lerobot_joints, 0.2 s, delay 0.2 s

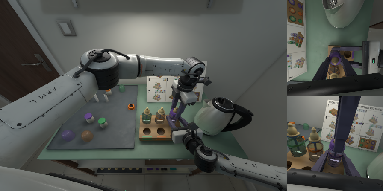R joints 49 46 -95 122 -21 -60 -90, 497 -88 71, 85 31 -42, 34 -94 0, 54. L joints 95 -9 -102 57 -79 82 -1, 497 -88 133, 0 0 -100, -91 -41 0, 45. Torso joints 385. Base. Head 12 44. Camera 150 17 558, 70 15 -69, 21 -98 0
{"right_j1.pos": 49.3, "right_j2.pos": 46.5, "right_j3.pos": -95.1, "right_j4.pos": 122.1, "right_j5.pos": -21.2, "right_j6.pos": -59.6, "right_j7.pos": -89.8, "right_grip.pos": 42, "left_j1.pos": 94.9, "left_j2.pos": -9.4, "left_j3.pos": -102.4, "left_j4.pos": 56.6, "left_j5.pos": -78.8, "left_j6.pos": 81.9, "left_j7.pos": -1.1, "left_grip.pos": 35, "t1.pos": 385.0, "forward.pos": 0.0, "left.pos": 0.0, "turn_left.pos": 0.0, "pan.pos": 11.9, "tilt.pos": 44.0}

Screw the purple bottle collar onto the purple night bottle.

{"right_j1.pos": 49.4, "right_j2.pos": 46.5, "right_j3.pos": -95.1, "right_j4.pos": 122.2, "right_j5.pos": -21.0, "right_j6.pos": -59.5, "right_j7.pos": -89.9, "right_grip.pos": 38, "left_j1.pos": 93.6, "left_j2.pos": -8.9, "left_j3.pos": -100.5, "left_j4.pos": 57.0, "left_j5.pos": -81.1, "left_j6.pos": 82.7, "left_j7.pos": -45.4, "left_grip.pos": 31, "t1.pos": 384.8, "forward.pos": 0.0, "left.pos": 0.0, "turn_left.pos": 0.0, "pan.pos": 11.8, "tilt.pos": 44.0}
